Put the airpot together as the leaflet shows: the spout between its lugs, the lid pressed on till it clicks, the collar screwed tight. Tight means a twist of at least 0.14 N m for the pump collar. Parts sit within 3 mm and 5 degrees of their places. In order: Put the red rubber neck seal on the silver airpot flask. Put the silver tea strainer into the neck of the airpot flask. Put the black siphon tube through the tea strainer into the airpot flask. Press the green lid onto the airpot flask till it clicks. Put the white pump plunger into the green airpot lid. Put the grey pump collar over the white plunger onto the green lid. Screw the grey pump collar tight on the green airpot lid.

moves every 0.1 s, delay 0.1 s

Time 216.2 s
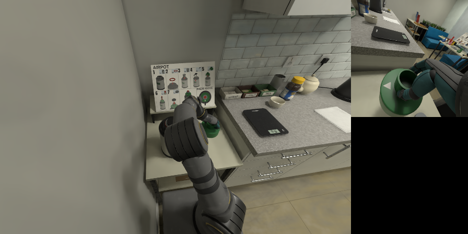C545 R551632370520591535587500450043t512509605i518566605m503566605e508561293

hold
hold
hold
R495492507500494500500t502527495
R490484513500487500500
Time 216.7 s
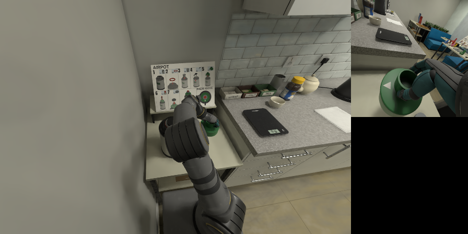C545 R551631371520591535588500452043t512509605i518566605m503566605e508561292

R484477520500481500500
R481473523501477500500
R479471525500475500500
R479470525500474500500t502526495
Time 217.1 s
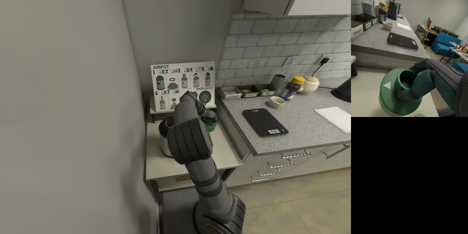C545 R545624378511591539596500473043t512509605i518566605m503566605e510558289

R480471524500474500500
R481472523501474500500
R481473522501474500500
R482474520500473500500
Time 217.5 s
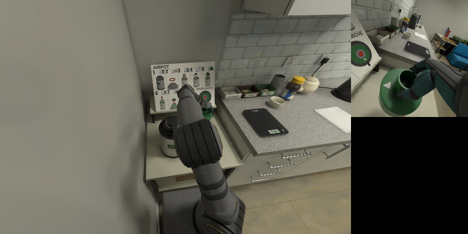C545 R539616384501591541600500498043t512509605i518566605m503566605e514555287

R482474519500473500500
R483475518500474500500
R483476516500474500500
R484477515500474500500
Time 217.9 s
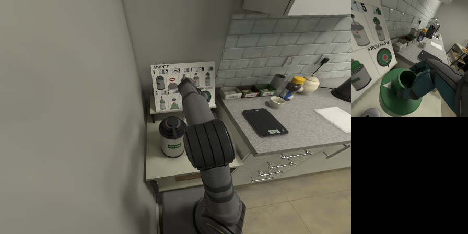C545 R532607391488592538595500530043t512509605i518566605m503566605e519553285

R484478514501473501500
R485479513501473501500
R485480511501474501500
R485481510500474500500
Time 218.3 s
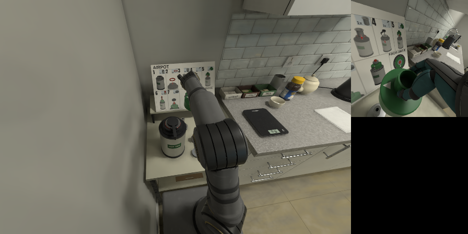C545 R527601394478591534584500554043t512509605i518566605m503566605e523552284

R485482508500474500500
R486483507500473500500
R487484505501473500500
R487485504501474500500
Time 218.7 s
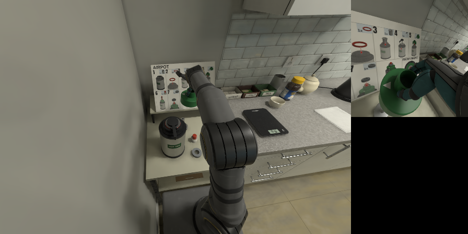C545 R521596397469592526566500576043t512509605i518566605m503566605e526551285

R487486502500474500500
R487487500500474500500
R488489498500473501500
R488489497500473501500
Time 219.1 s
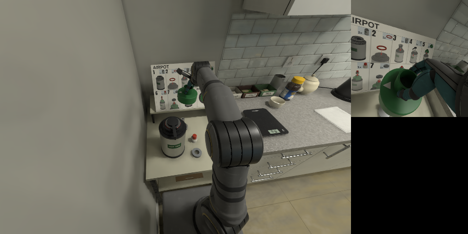C545 R516591397463592515538500592043t512509605i518566605m503566605e529551286

R488490495500473501500
R488491494500473500500
R488493492500473500500
R488494490500474500500
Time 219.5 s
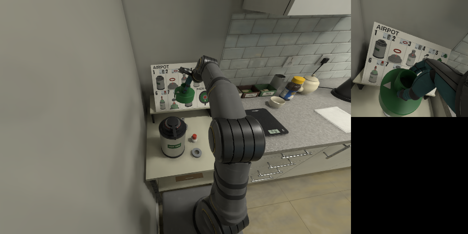C545 R512589394460591503509500600043t512509605i518566605m503566605e531552288

R488495488500474500500
R488496486500474501500
R489497484500473501500
R489498482500473501500
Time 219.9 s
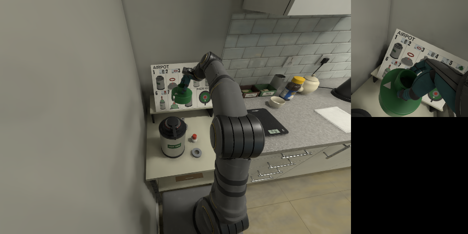C545 R508587390460591492481500598043t512509605i518566605m503566605e532553290

R489499480500473500500
R489500478500474500500
R489501475500474500500
R489502473500474501500
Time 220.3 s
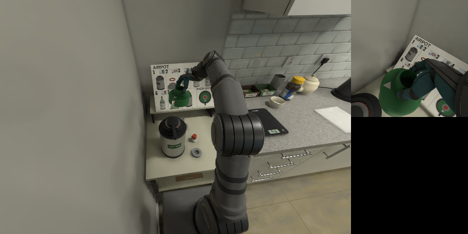C545 R504588382465592481453500588043t512509605i518566605m503566605e533553292

R489503471500473501500
R489504470500473500500
R489505467500474500500
R489507465499474500500
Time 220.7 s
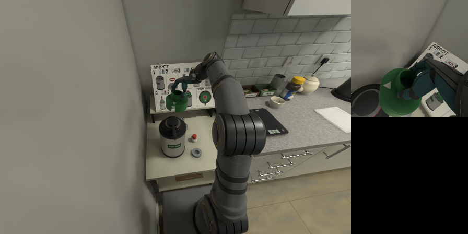C545 R501589374470592473432500573043t512509605i518566605m503566605e533553291

R490507465499476500500
R490508467499477500500
R492506472500481500500
R494505476500484500500
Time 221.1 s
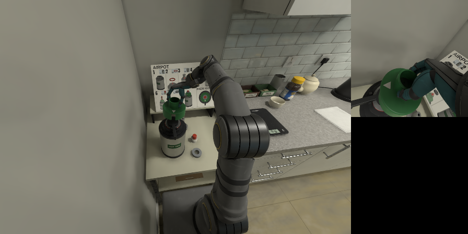C545 R498591363478591466415500553043t512509605i518566605m503566605e533552289

R496504482499489500500
R497503488499492500500
R498501493
hold
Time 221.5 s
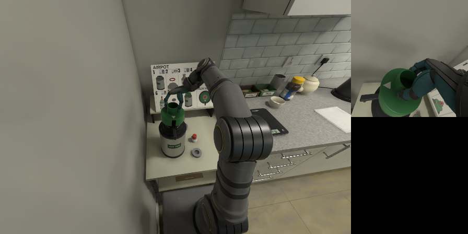C545 R497593357483591463409500542043t512509605i518566605m503566605e533551288

hold
hold
hold
R501502500502500500500
R500504500504500499500
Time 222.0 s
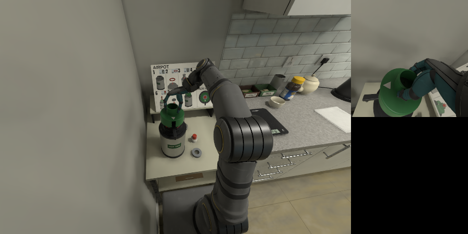C545 R497593356483591463409500541043t512509605i518566605m503566605e533551287

R500506499505499498500
R499507499505499498500
R500511500504499498500
R500514500503500499500
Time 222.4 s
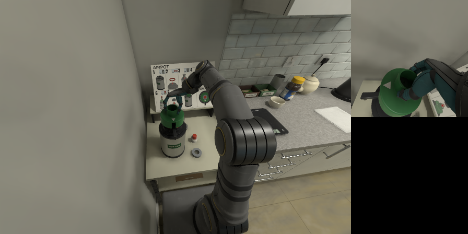C545 R496596356486594468408500540043t512509605i518566605m503566605e533551285

R501517500
R501519500
R501519500
R501518501
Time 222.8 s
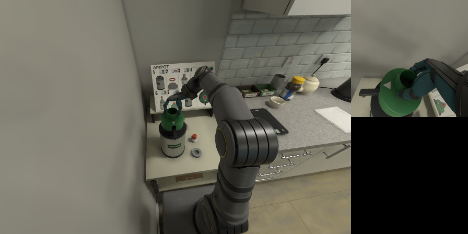C545 R496602356486594469409499541043t512509605i518566605m503566605e533551285

R500515501
R500512501
R500510500
R501509500
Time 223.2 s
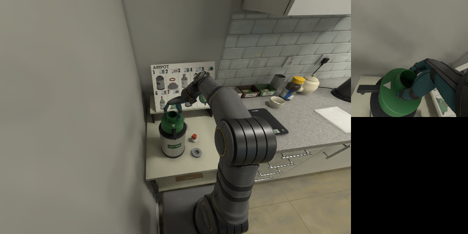C545 R496606356486594469409499541043t513509605i518566605m503566605e533551286

R501509500
R501511500
R501511500
hold
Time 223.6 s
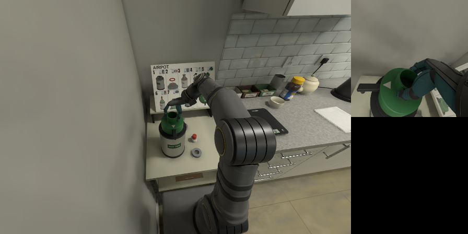C544 R496607356485594470409499541043t513509605i518566605m503566605e533551286

Rt501527494i499482497
Rt501528494
Rm500491498
hold
R500507500
R500503501
R500499501
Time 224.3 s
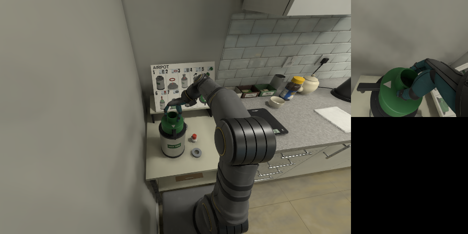C544 R496607357485594470409499540043t514510604i519566605m503566605e533551286

R500497501
R500495500
Rt501526494i498483496
hold
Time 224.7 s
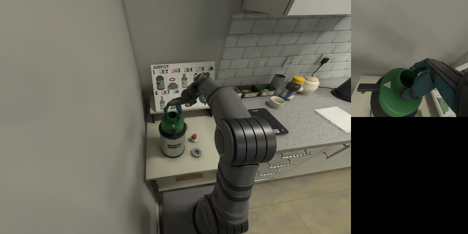C545 R496606356486594469409499541043t513509604i518565605m503566605e533551286

Rt502525496i499484497m501492499
Rt502524496
R501497501i499485497
Rt502522496i499486497m501493498
Rt502516498i499490499m500495499
R501498501t501505500i500497500m500498500
Rt500499500i500501500m500501500
R501497501t500499500m500501500
R501494500t500499500i500502500m500502500
R501482500t500498500i500502500m500503500
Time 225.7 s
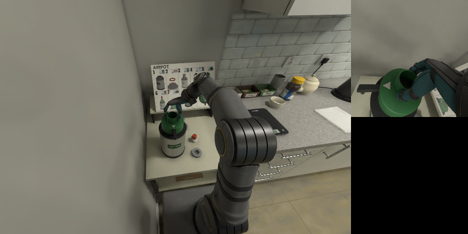C545 R496605356486594469409499541048t513506605i518568606m503567606e533551286

R501467500t500496500i500505500m500505500
R501450500500501500500t500492500i500510500m501510500
R505443502499504500500i500510500m501509500
R521461507498510501500t500496500
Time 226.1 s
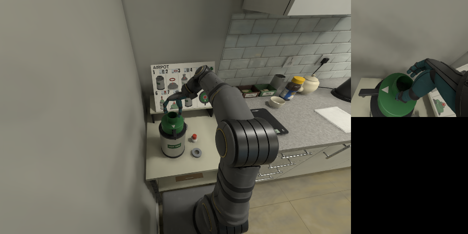C545 R497592356485594470409499542064t512500605i518577606m503577606e534550284

R538489514496516502500
R550519518495521504500t500501500
R554538520495523504500
R552551519496524504500
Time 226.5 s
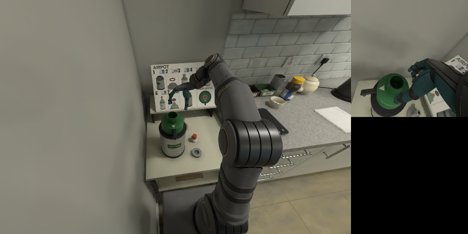C545 R507591360478592469417499556067t512499605i518579606m504579606e536551285

R549557517496524504500
R543562515496525504500
R538566512496525504500
R532570510497524504500
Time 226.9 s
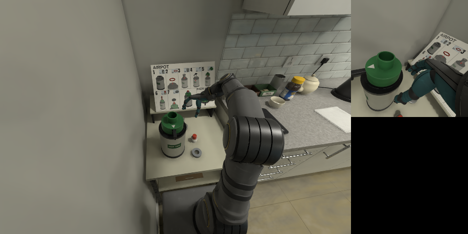C545 R522609366465590472435498576067t512500605i518579606m504579606e538552288

R527572508497524504500
R521572506498524505500e502509521
R516570503498523504500
R511563501499521504500
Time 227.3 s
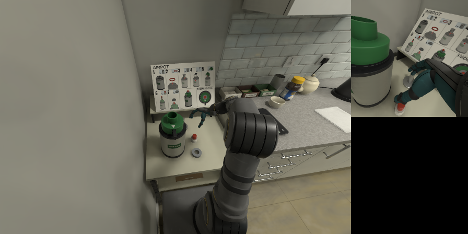C545 R529632369454586480457498590067t512500605i518580606m504579606e540554294

R507555500499518503500
R504542500499514502500
R503531500499510502500
R502518500500506501500
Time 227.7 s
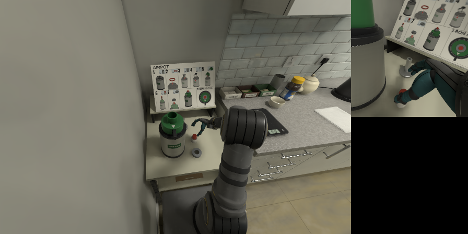C545 R531649369448584488475498597067t512500605i518579606m504579606e540557300

hold
hold
hold
hold
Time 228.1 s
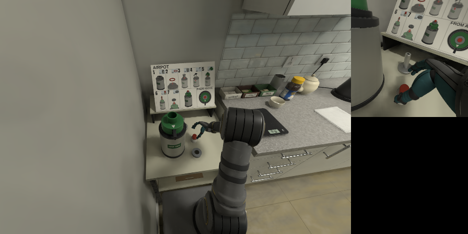C545 R532652369447584490479498598067t512500605i518579606m504579606e541558301

R499508501t500502500i500499500m500498500
R499516501t500507500i500493500m500492500
R499522501t500510500i500490500m500490500
R500524501t500503500i500499500m500499499
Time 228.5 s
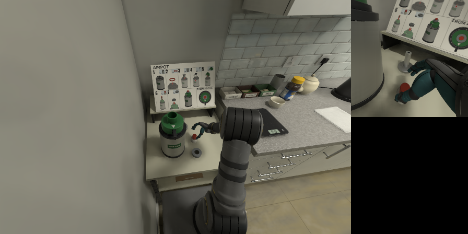C545 R531657370447584490479498598052t513507605i518572606m504571606e541560303

R500521500t501513499i499493500m500496499
R500517500t500502500i500497500m500498500
R500510500t500501499i500498499m500497500
Rt500498500i500499499
